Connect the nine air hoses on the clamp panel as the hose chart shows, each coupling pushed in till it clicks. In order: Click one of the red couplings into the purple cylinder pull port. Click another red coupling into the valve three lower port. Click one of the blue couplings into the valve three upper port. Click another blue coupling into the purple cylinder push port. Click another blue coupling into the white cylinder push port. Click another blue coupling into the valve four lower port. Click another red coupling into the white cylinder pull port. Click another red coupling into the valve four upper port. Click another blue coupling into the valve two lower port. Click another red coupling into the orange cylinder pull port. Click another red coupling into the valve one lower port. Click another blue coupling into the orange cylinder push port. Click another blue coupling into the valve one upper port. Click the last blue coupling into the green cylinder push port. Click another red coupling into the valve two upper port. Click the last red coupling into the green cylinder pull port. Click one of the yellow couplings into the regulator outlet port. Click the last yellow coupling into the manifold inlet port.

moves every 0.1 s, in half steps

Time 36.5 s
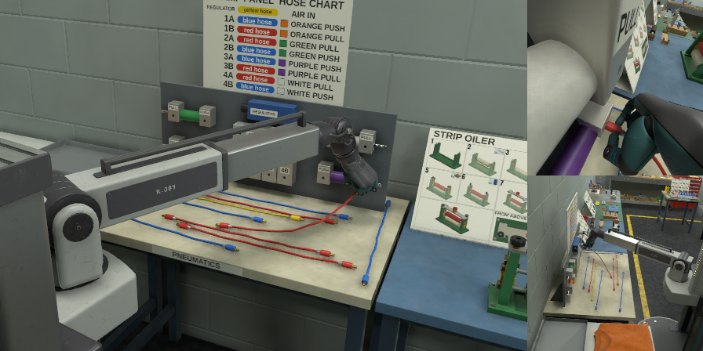C522 R574656619490589546590527466000t518534604i519563603m507532570r492529564l483531556e533608587

R486466478500486500500t500495501
R461458472501474498500t500497500i500502501m500500501r500500501l500500501
R437460471500462497500t500499500m500500503r500501507l500500506
R419468476501454496500i500500501m500502510r500501506l500500510
R411472480502448497500m500502511l500500506
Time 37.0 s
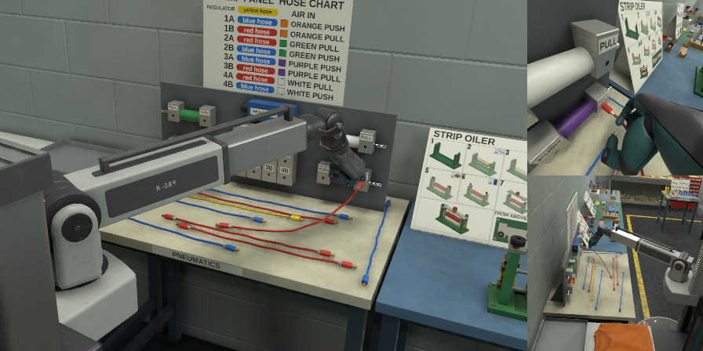C522 R559647612480589541597525494004t518530604i518565604m507533577r492530570l483531563e524600576

R404480482502446497500m499502511r499500505l500501507
R406486484501448498500m499502507r499500505l500501506
R405492485501448498500m500501503r499500504l500501506
R405496485502446497500i500500501m500501502r500501503l500501502
R403504484504446498500m500501502l500501502
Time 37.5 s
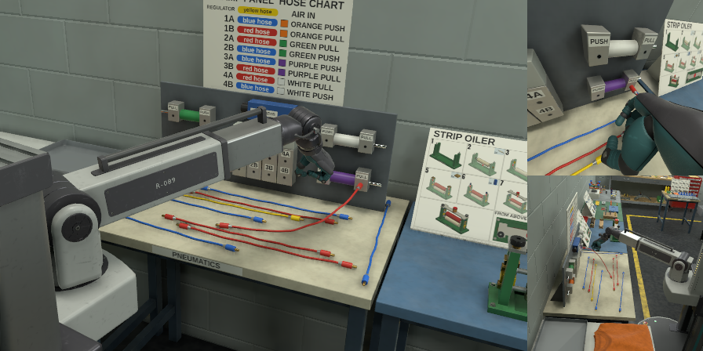C522 R534644607467590530590520539005t518530604i518565605m506535586r491530577l482532569e509598564

R405512481504448498500r500501501l500501502
R406522476504448498500m500501501
R407528475504446498500
R411534473504446498500
R414540472504448498500
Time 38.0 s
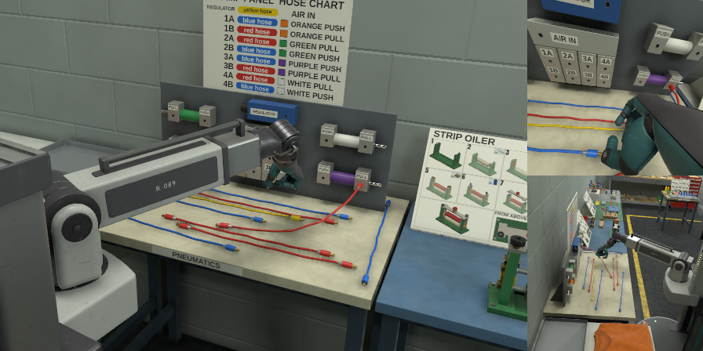C522 R510651600460590515563515576006t518530604i518565605m506536587r491531578l482532570e496604554

R416542473507448497500
R417542475508446499500
R419542476506446499500
R422542478506448499500
R428548480507452500500
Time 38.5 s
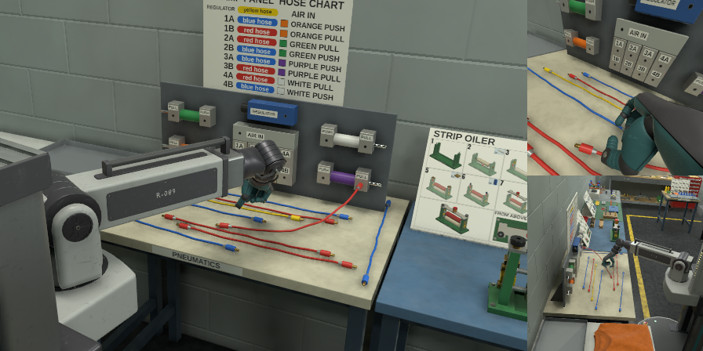C522 R488662593459591502522508597006t518530604i518565605m506536587r491531578l482532570e487614548

R437554484507456500500
R455556490504468501500
R476550495502482501500
R492532497
R500512500
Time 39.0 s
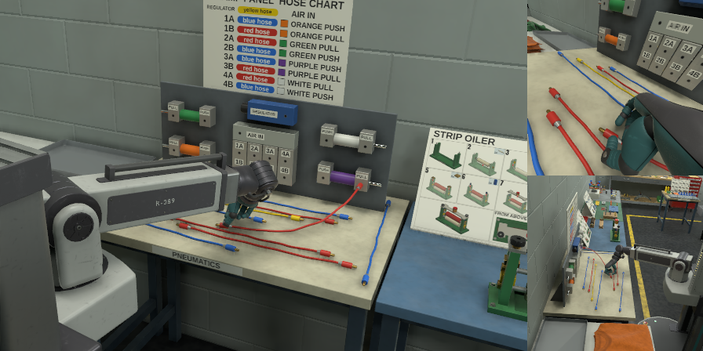C522 R480673591459591496502505600006t518530604i518565605m506536587r491531578l482532570e484625548

hold
hold
R502508501t500502499i500498499
R502514501t500505500i501495499
R502514501t500505500
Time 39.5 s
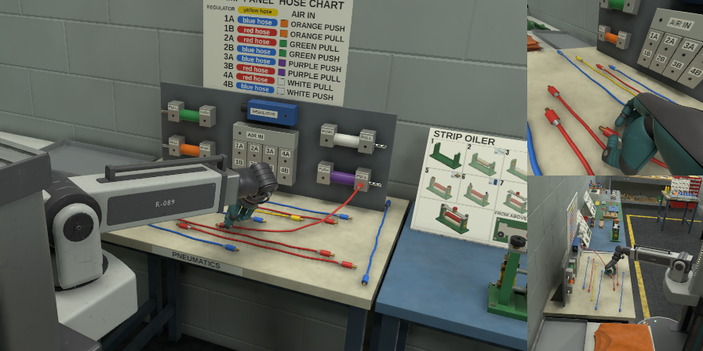C522 R480675591459591496502505600001t518533604i519562605m506536587r491531578l482532570e484626548

R503512500i500495499
R501512498i500497499
R500510500t500500499i500497499
R502508501t501505496i502493496m500499497r500499497l501500498
R502508504t501506496m500498496r500499496l501499496
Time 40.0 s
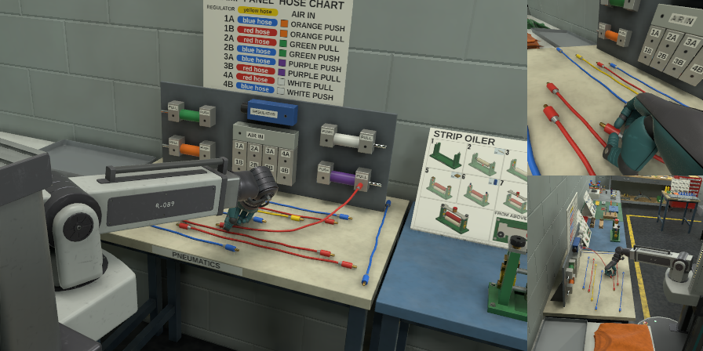C522 R480677591459591496503505600000t519535604i520558603m506536585r491531577l482532569e484628548

R505506511t500509495i501492496m500498496r500499496
R509506521m500498496r500499496l501499497
R512506528t500510494i501491496m500499496r500499496l501500497
R512506528t500511493m500499496r500499496l501500497
R509506519i502490495m500499496r500499496l501500497
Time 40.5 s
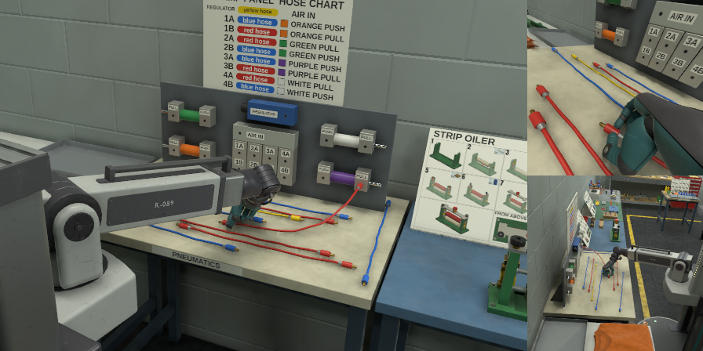C522 R482677595459591496503505600000t519535605i519557603m507533580r492529572l483531564e486629553

Rt499512492m500499496r500499496l501500497
R502504504m500499496r500499496l501500497
Rt499511492i501492496m500499496r500499496l501500497
Rt500508495i501494497
R502500501t500503498i501497499m500501500r500501500l500500501
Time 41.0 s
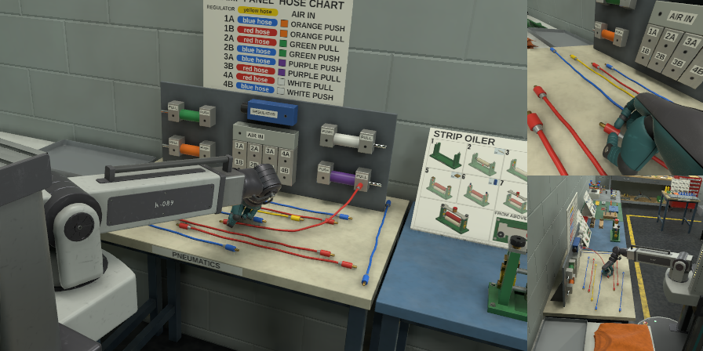C522 R482677596459591496503505600000t519535605i519557603m507532574r492528567l483531559e487629553

R502496501t500499500i501500500m500501502r500501502
R500492500t500499500i500501500
R500488500t500499500r500500501
R502486501t500498500i499503501m500500502r500500501l500500502
R502486501t500495499i499506501m500501506r500501503l500501504
